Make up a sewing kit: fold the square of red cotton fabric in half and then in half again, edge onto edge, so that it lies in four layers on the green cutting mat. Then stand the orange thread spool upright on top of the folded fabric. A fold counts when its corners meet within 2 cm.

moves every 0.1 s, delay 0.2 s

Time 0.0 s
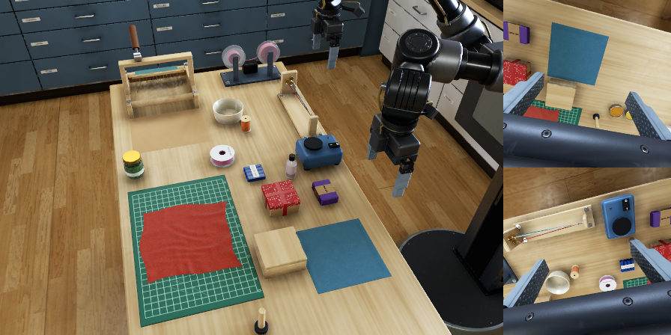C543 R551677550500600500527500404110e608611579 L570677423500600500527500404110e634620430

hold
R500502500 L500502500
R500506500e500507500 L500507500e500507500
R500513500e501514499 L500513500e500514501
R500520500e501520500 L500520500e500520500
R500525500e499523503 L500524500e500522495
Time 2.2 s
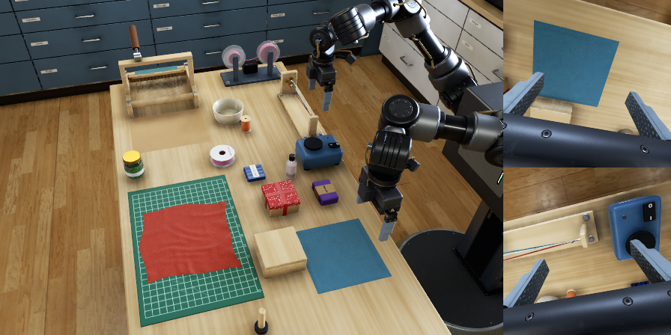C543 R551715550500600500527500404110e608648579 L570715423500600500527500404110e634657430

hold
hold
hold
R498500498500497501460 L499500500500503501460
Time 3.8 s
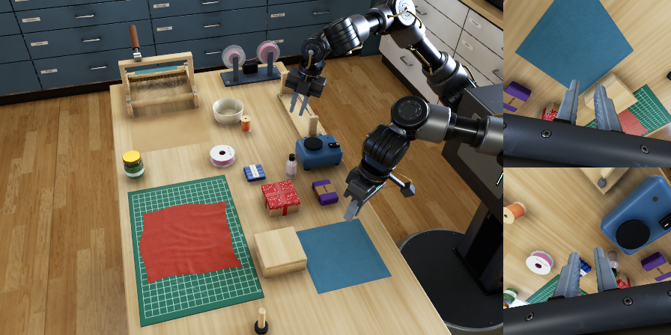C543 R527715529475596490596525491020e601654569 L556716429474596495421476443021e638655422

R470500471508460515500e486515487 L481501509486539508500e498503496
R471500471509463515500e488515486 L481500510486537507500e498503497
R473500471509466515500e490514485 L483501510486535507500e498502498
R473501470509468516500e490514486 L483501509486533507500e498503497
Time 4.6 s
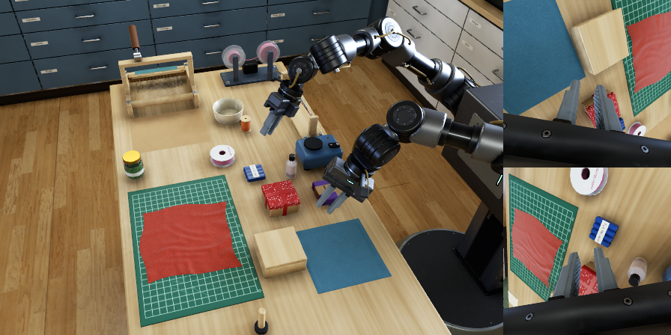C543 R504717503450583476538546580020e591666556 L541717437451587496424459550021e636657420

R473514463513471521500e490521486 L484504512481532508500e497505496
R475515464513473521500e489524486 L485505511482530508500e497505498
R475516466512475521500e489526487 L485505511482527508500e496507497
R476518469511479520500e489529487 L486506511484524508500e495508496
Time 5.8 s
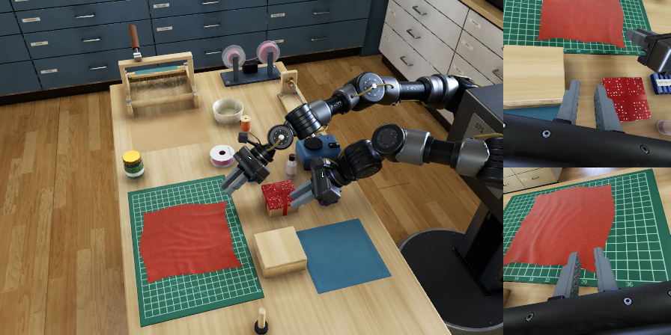C543 R477742471428552454449505586020e581702536 L524725449427568502501498600021e629666419

L500500501
hold
R500499500
hold
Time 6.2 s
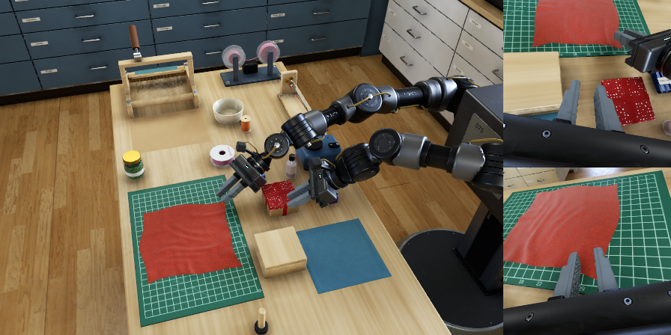C543 R476744469427550453447503585020e581707534 L523726449426567503504500600021e629667418

hold
R500504500
R500508500
R500513500501500500500
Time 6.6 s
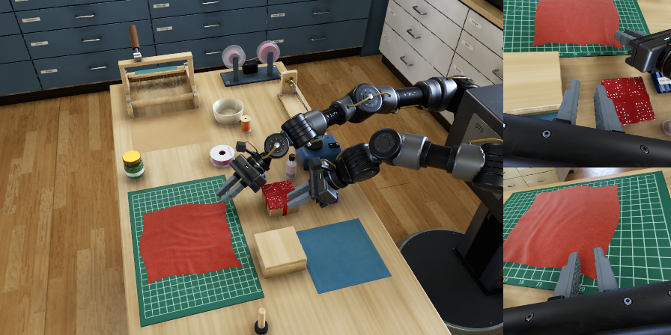C543 R476745469427550453447503585020e581707534 L523726449426567503504500600021e629667418

R499515500
R500514500
R500510500
R500505501
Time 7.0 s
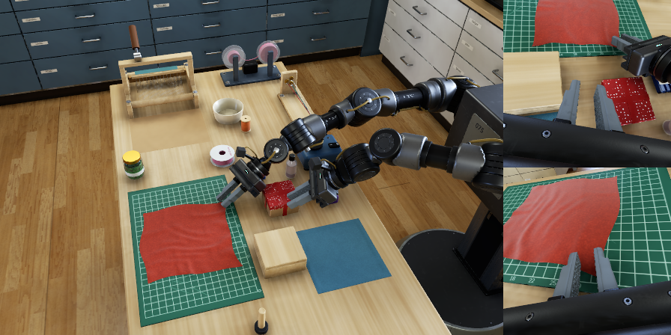C543 R476751469427550453447502585020e581711534 L523726449426567503504500600021e629667418

hold
R500504500
hold
hold
R500504500501500500497
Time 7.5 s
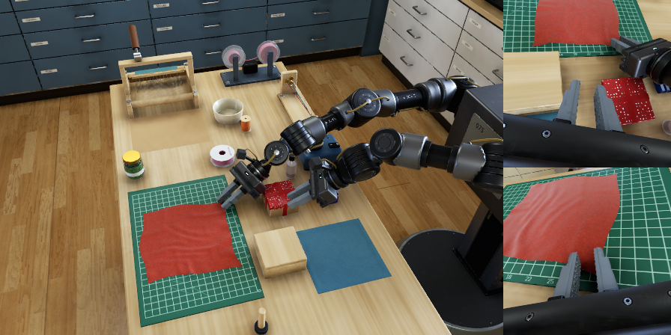C543 R476751469427549453447502585020e581711534 L523726449426567503504500600021e629667418

hold
R500504500500500499500
R500504500500500499497
hold
R500504500500500499497
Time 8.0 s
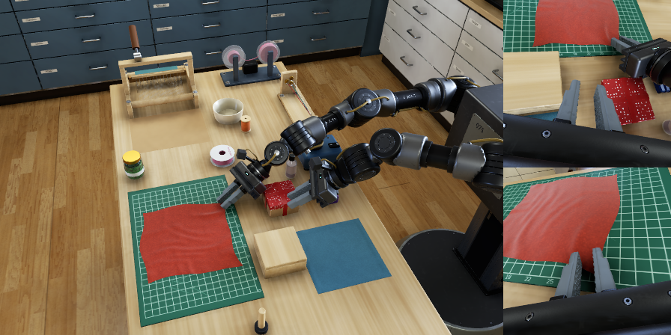C543 R475751469426549453447501585014e581711534 L523726449426567503504500600021e629667418

hold
R501504500501500499497
hold
R501504500500500499497
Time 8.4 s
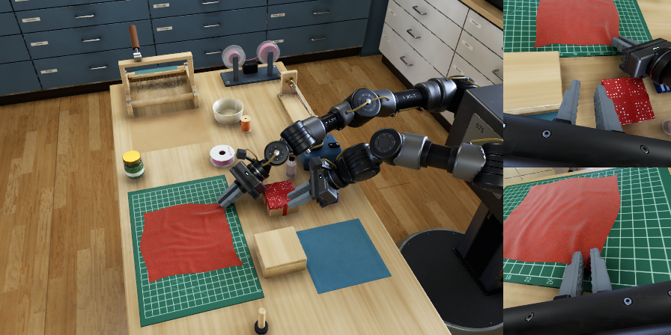C543 R475751469426549454447502585006e581711534 L523726449426567503504500600021e629667418

hold
R500504500
hold
hold
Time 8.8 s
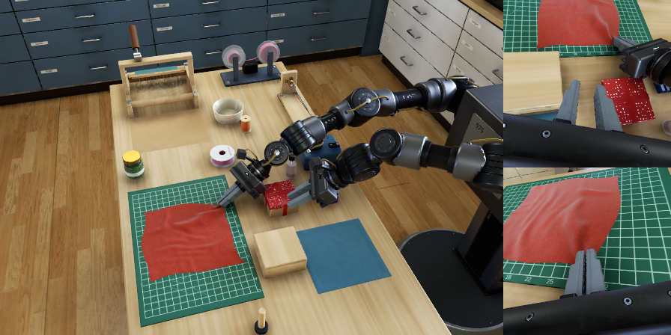C543 R475751469426549453447502585001e580711534 L523726449426567503504500600021e629667418

R498500506501502499500
R496496514502504500500
R494492522502506500500
R494490526501507500500
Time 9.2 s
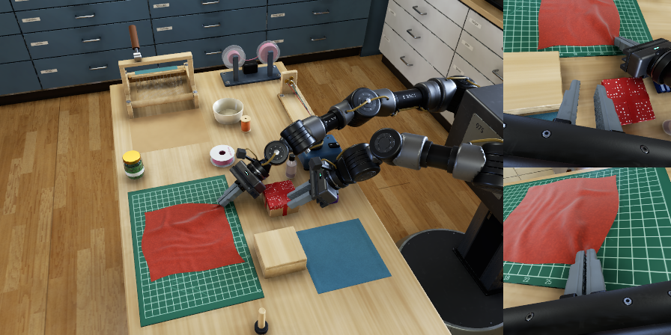C543 R475751472425550456450501587001e580710536 L523726449426567503504500600021e629667418

R495491530502507498500
R497493532503507495500
R504495530504506492500
R514497527504504489500
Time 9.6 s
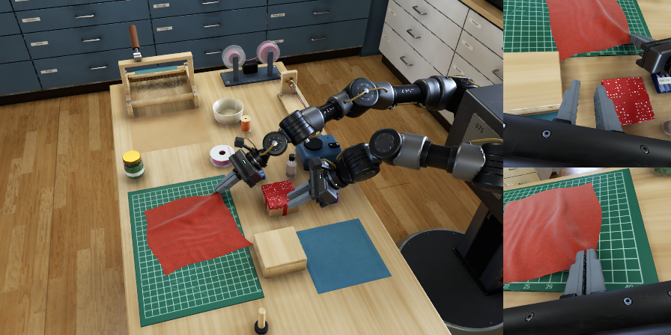C543 R472747485423554466460500591001e579705541 L523726449426567503504500600021e629667418

R524497523505503487500
R530498519505502487500
R533499513505501487500
R532500508505500487500
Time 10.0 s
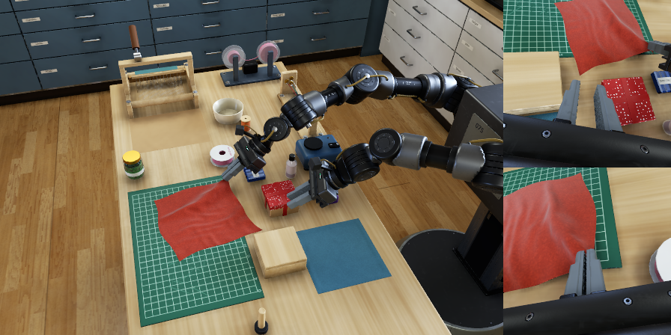C543 R482746494432569473463500593001e580695549 L523726449426567503504500600021e629667418

R528500504504500489500
R522500502503500492500
R513500501
R505500500501500498500
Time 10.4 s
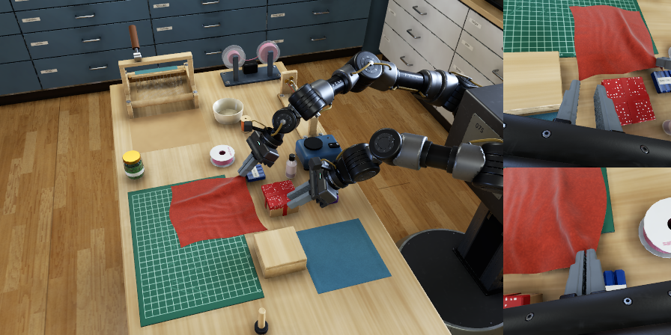C543 R492746496442578477463500593001e581688551 L523726449426567503504500600021e629667418

hold
R500500500
hold
hold
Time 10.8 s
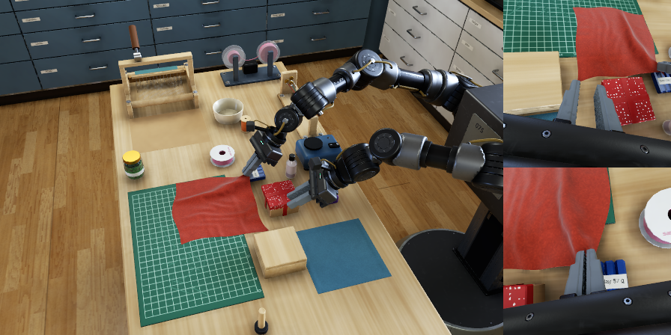C543 R493746496443579477463500593001e581688551 L523726449426567503504500600021e629667418

R500500500
L497502500
L490507501499499499500
L481514502499498497500
L471520503499497496500
L465526502499496496500e471541535
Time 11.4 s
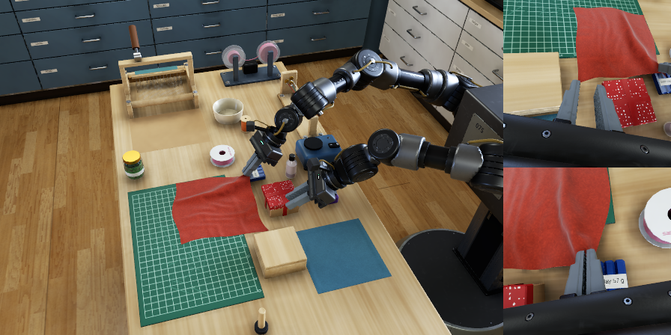C543 R493746496443579477463500593001e581688551 L520728449427568502503500600021e625670422

L465529502499496496500e472550540
L472529502499497497500e478549538
L482526502
L490523501500499500500
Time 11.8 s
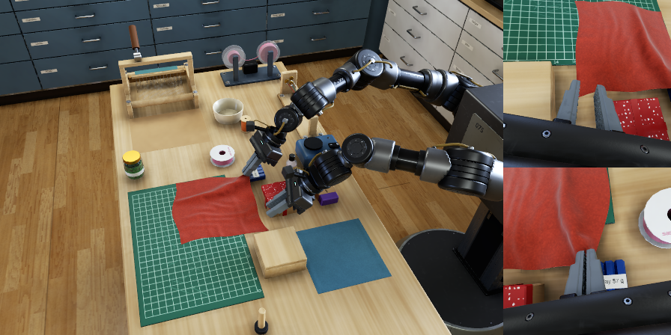C543 R493746496443579477463500593001e581688551 L507739450431573498498501600021e615689438

L495522500
L496521500
L497518500
L499511500
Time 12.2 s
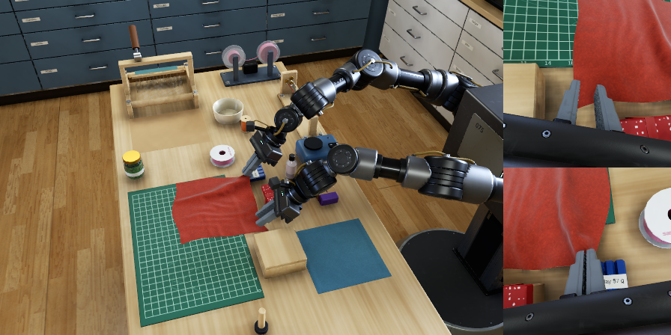C543 R493746496443579477463500593001e581688551 L503749451432573497497501600021e612698441

L500504500
hold
hold
hold
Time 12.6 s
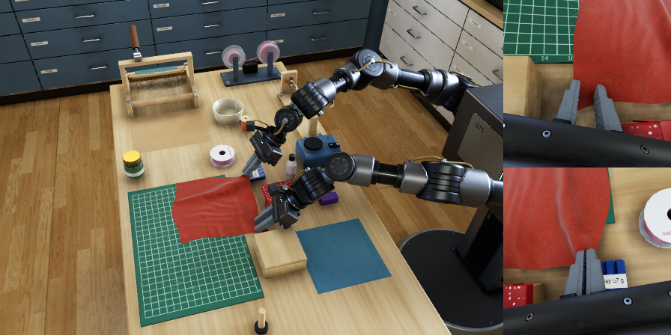C543 R493746496443579477463500593001e581688551 L502752451431572497497501600020e612699441

L500503500500500499497
hold
hold
hold
L500503499499500499497
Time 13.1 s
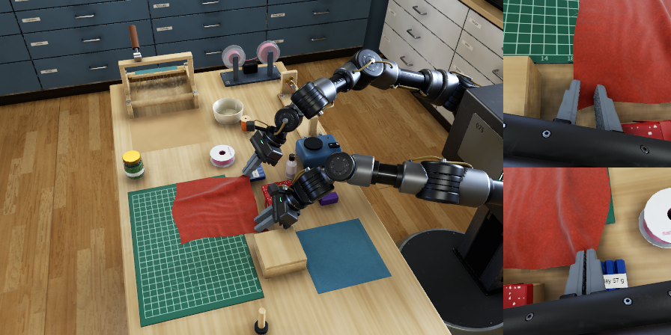C543 R493746496443579477463500593001e581688551 L502752451431573497497501600017e612699441

hold
L500503500500500499497
hold
L501503500500500500497
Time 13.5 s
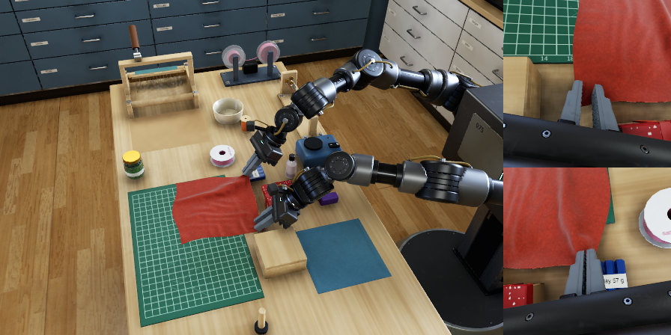C543 R493746497443579477463500593001e581688551 L502752451432573497497502600012e612700442

hold
L501503499500500499497
hold
hold
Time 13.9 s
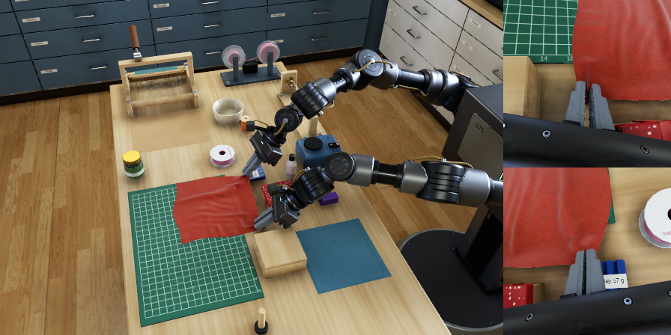C543 R493746496443579477463500593001e581688551 L502752451431572497497501600002e612699441

hold
R500496500500500502500 L501495499500500500500
R500490500499499503500 L501485499500500501496
R500481499498497505500 L502470498501500503500
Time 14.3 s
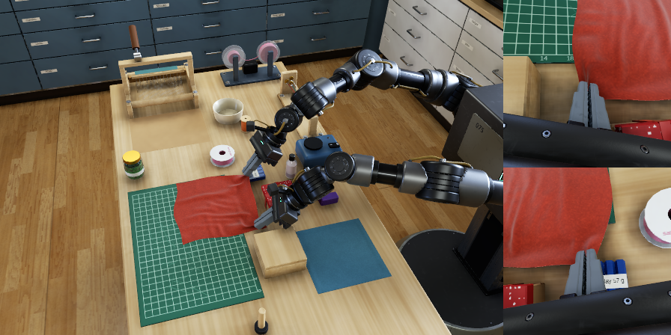C543 R493745496442578477463500593001e581687552 L502752451432573497498501600002e612699441

R501474499497497507500 L504461499501500504500
R501469499497497508500 L504454499501500505508
R500465498497497508500e507482514 L504452498500499505500
R500456497497497507500e509479509 L504449498500498506500
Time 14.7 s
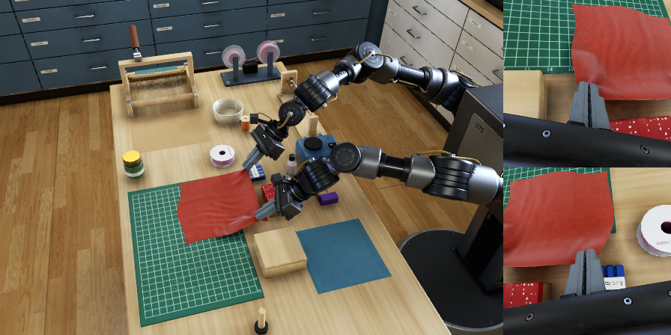C543 R493736496436572472459500591001e582683558 L503737450427569498497500600001e615689437

R500446496496497507500e511477506 L504444496500498507500
R501439495496497507500 L505440495500498507500
R501437494497497507500 L505439495499497507500
R502437493497498507500 L506439494499496507500
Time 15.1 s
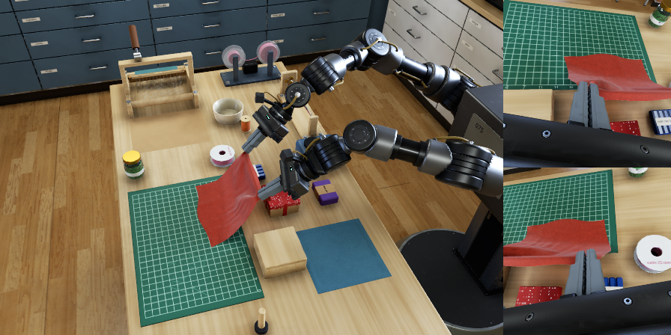C543 R493714494431563465455500589001e587673561 L505714449421562496495500600002e619678436

R503438493496498507500 L507438494499496508500
R506441492496497507500 L511441493499497507500
R508445490497497507500 L514445491500497506500
R512461487498496505500 L517461489500496504500
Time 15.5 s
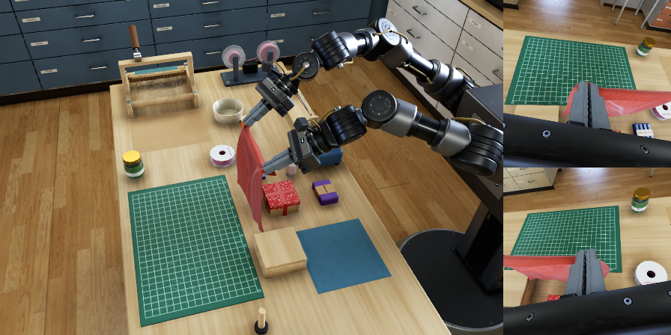C543 R495689491427554459452500588001e592665559 L508689446416553491490500599002e625667438

R516477484499496502500 L521478486500496502500
R524489479499496501500 L531489481500496501500
R533494473500495500500 L542493476500496500500
R544495469500495500500 L553495472500495499500
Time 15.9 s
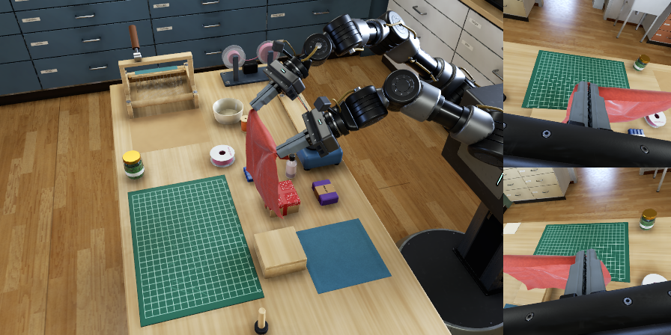C543 R501677485427550454447500585001e596660558 L517677441414550486484500599002e633658430

R551496467500495500500e513484505 L559496470500494499500
R554497468500494500500e514483504 L562498470500494499500
R554498469500494500500 L562499472500495499500
R551499473500495500500 L558500476500495499500e542487468
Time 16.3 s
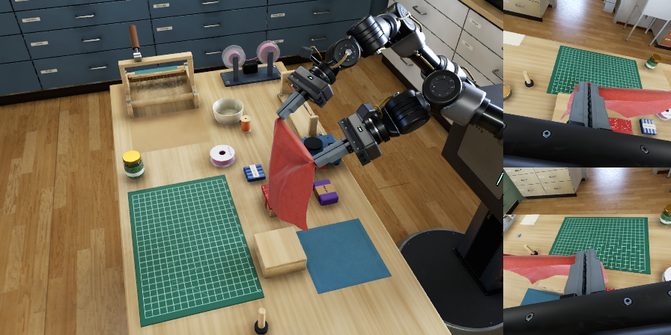C543 R524675470431550448440500580001e601654560 L544675428415549479476500597002e650648410

R547500478500496500500 L553501480500495499500e538489476
R544504484501496499500 L550504486500496498500e534492481
R543508488501496498500 L548508489501496497500e530494483
R543513489502496498500 L547513491501496496500e528496485
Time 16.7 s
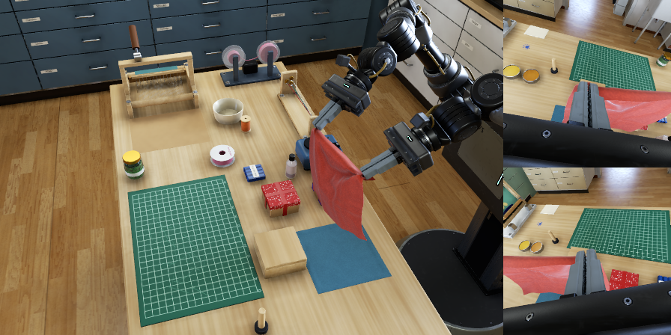C543 R544676462434550444435500576001e606649560 L566676421417549474471500596002e666644398

R542515490502497497500 L547517492501497495500e527496488
R539517492502497497500 L544519494501497495500e529493494
R535517494502498497500 L538518495502497495500e527492497
R526514496502498498500 L528515497501498495500e519495498
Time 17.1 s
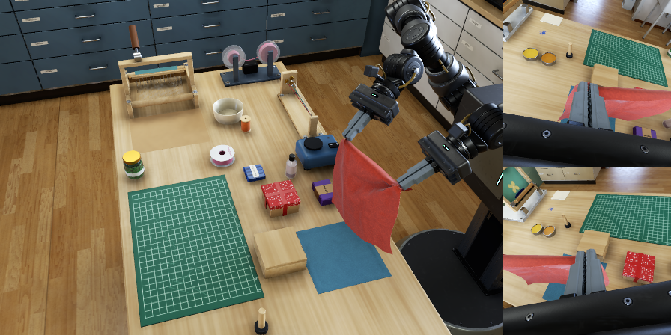C543 R559681459438553443432500574001e609646559 L583681418420553472467500594002e678642393

R517510497 L518510498501499496500
R507506499501499499500 L509506499
R502502500
hold
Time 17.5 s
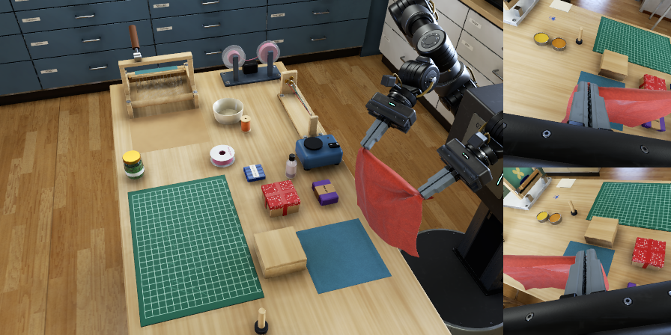C543 R567686457440555443431500572001e611645558 L592686417423557472465500594002e684641392

hold
hold
hold
hold
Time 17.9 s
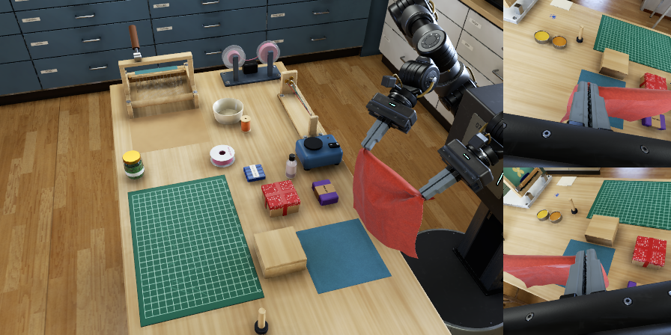C543 R567686457440556443431500572001e611645558 L592686417423557472465500594002e684641392

hold
hold
hold
hold
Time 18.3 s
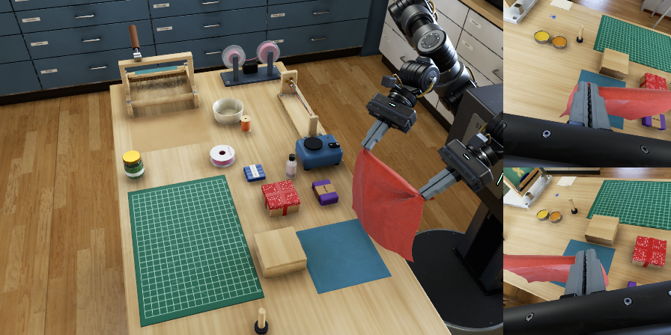C543 R567686457440556443431500572001e611645558 L592686417423557472465500594002e684641392

hold
hold
hold
hold
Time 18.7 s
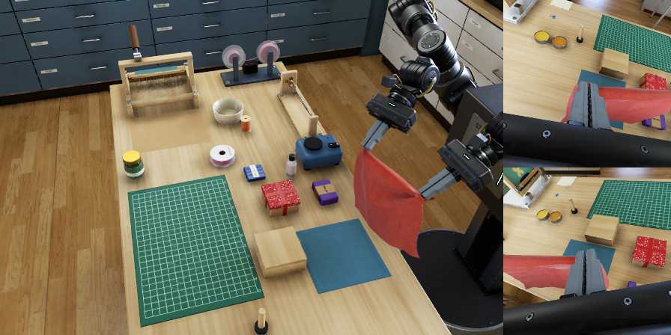C543 R567686457440556443431500572001e610645558 L592686417423557472465500594002e684641392

hold
hold
hold
hold
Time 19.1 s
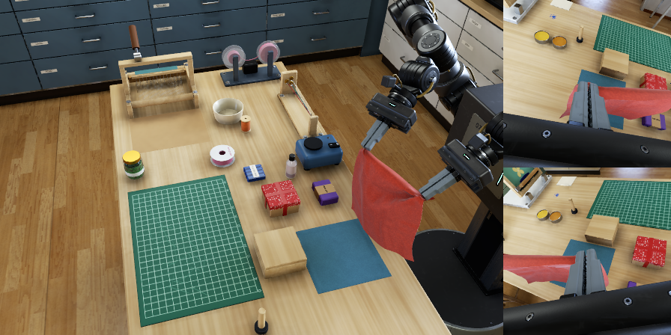C543 R567686457440556443431500572001e610645558 L592686417423557472465500594002e684641392

hold
hold
hold
hold
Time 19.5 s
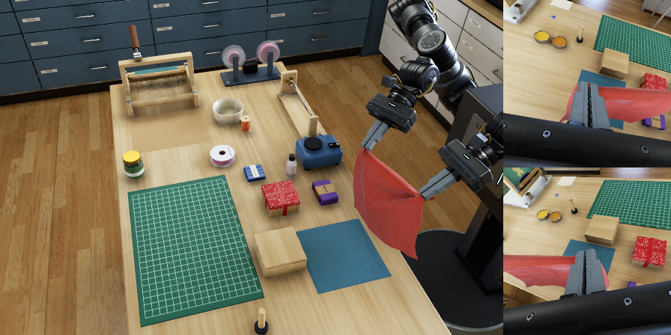C543 R567686457440556443431500572001e610645558 L592686417423557472465500594002e684641392

hold
hold
hold
hold
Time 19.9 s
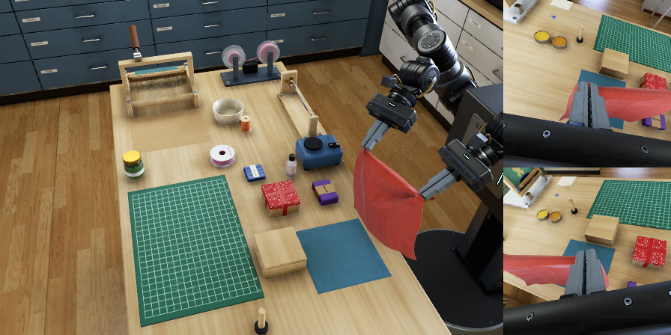C543 R567686457440556443431500572001e611645558 L592686417423557472465500594002e684641392

hold
hold
hold
hold
hold
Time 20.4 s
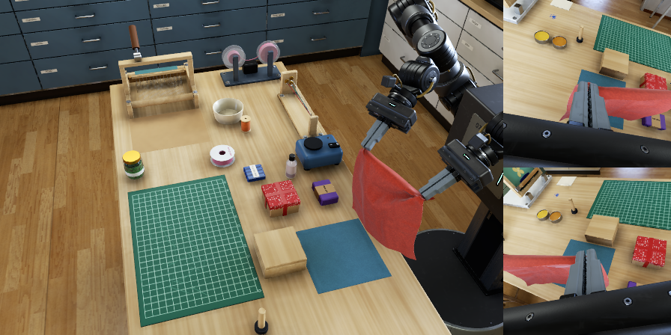C543 R567686457440556443431500572001e611645558 L592686417423557472465500594002e684641392

hold
hold
hold
R500501500 L500501500
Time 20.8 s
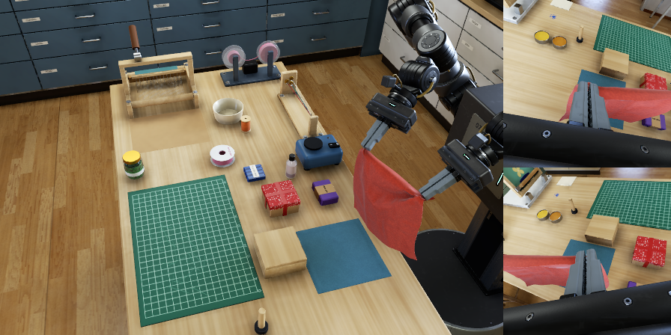C543 R567686457440556443431500572001e611645558 L592686417423557472465500594002e684641392

R500504500 L499508500500499499500
R499509499 L498517499
R497515499 L497526498501500498500
R495520497 L496532497501500497500
R491522494 L491532494
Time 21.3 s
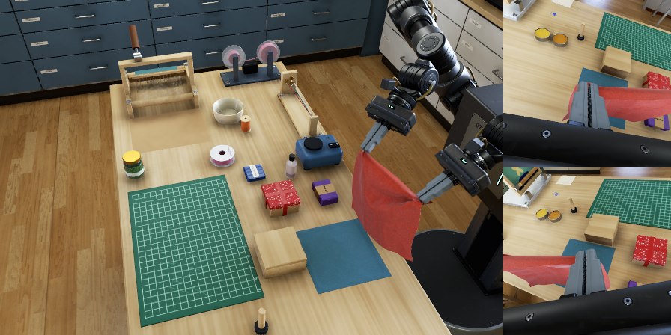C543 R567690457440556443431500572001e609647558 L591694417425559472465500594002e681642391

R486524492 L486530492
R479527488499500501500 L479528488e481514491
R474530485498500502500 L474528484e480517489
R472531484498500502500 L472529482e478521488
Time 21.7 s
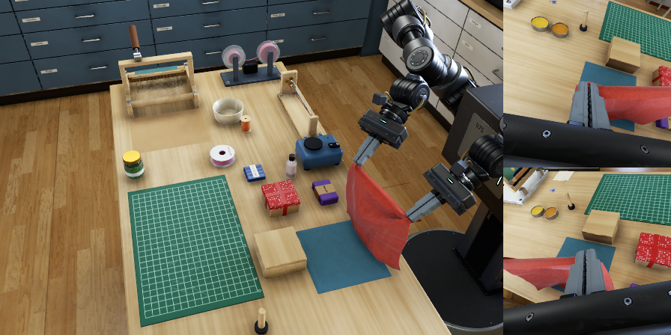C543 R560701453440555442431500572001e603652554 L584706413426560471464500593002e673647388

R473531484498500502500 L473530483e478522487
R472534484498500502500 L473531484e478523487
R473536484498500502500 L473533483e478525488
R476532487499500502500 L476529486e482522490
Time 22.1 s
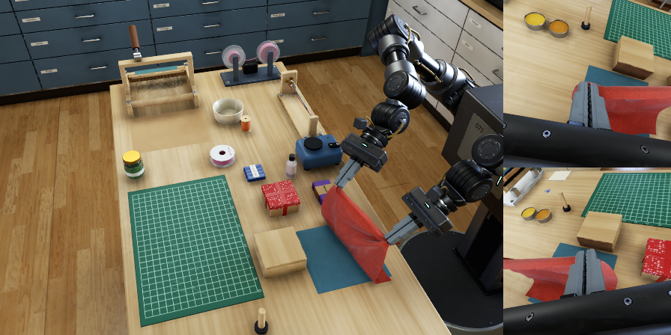C543 R550713447438552441431500572001e595663548 L574717407426560472464500593002e663656383

R483523490499500502500 L482522489e487517493
R492511495 L492510495
hold
L501499500
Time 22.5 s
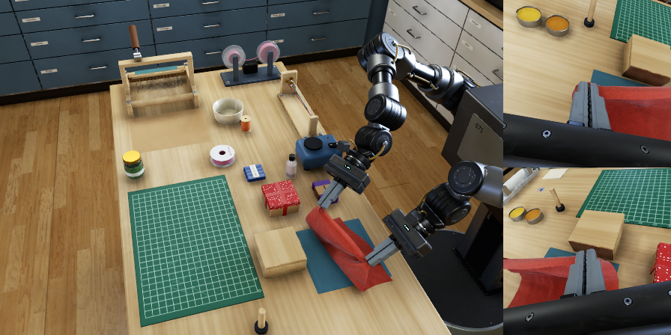C543 R542723442437550441431500572001e591671543 L566727402426560472464500593002e658663380

hold
hold
hold
hold
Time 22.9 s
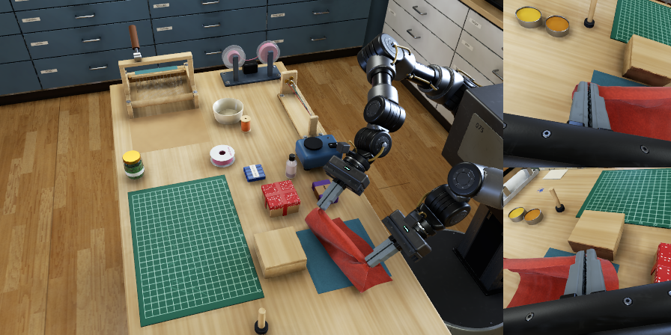C543 R542723442437550440431500572001e591672543 L567727402425560472464500593002e658663380

R502514502 L501508501501501499500
R504528503501500499500e495510498 L503517502501501497500
R508534506502501498500e495510498 L506524504501501496500
R514532509502501498500e496508499 L510526507502501495500
R519528512502502498500 L515526509502502494500
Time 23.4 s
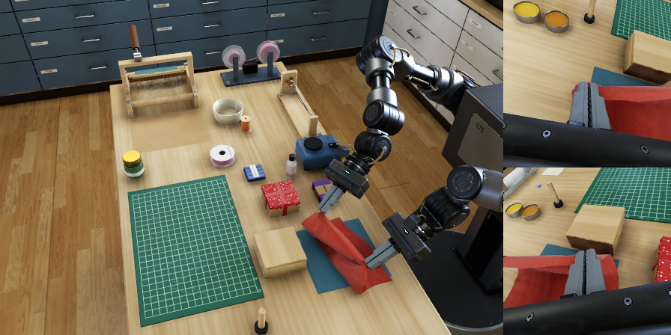C543 R544731443438551441431500573001e589675543 L567732402427562473465500594002e656666379

R522524514502502498500 L517524510502503494500
R523521514502502497500 L517523510502503494500
R522520514502502497500 L516521510502502494500
R517518512 L513518508501502496500
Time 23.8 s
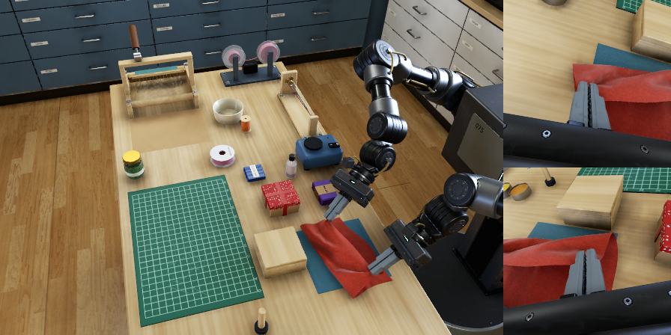C543 R552742448438554444433500574001e588676543 L573742406431569477468500595002e655669378

R513517509501501499500 L510517507501502497500e496503501
R508515506 L506515504
R505512503 L504511502
R503507502 L502506500500500499500
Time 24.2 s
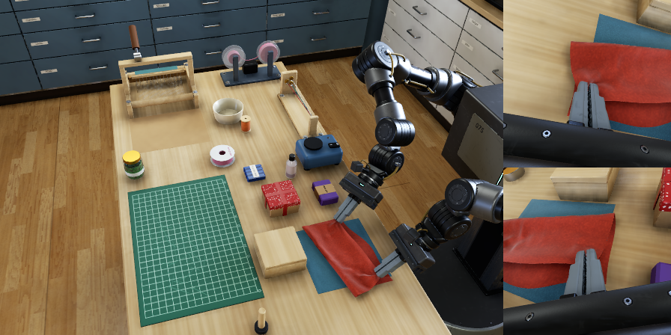C543 R558749452438557446434500575001e587678542 L578750410434573480471500596002e653670378

L501502500
hold
hold
R500502500501501499520 L500502499500500500520
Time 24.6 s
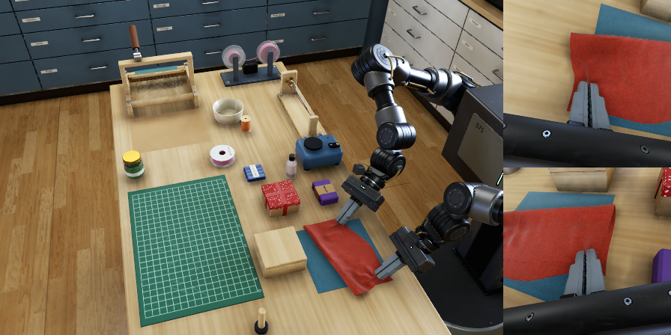C543 R559751453438557446434500576001e587679542 L579752410434573481471500596002e652671378

hold
R500502500501500500500
hold
hold
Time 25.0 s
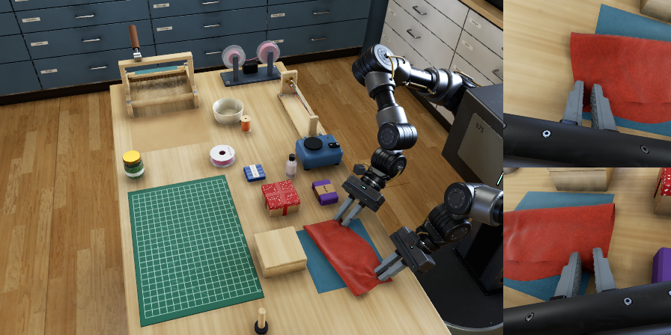C543 R560752453437557447435500576021e587679541 L579752410434573480471499596022e652671378

hold
hold
hold
R500490501500500499513 L501491501
R501479500e508483503 L503480501
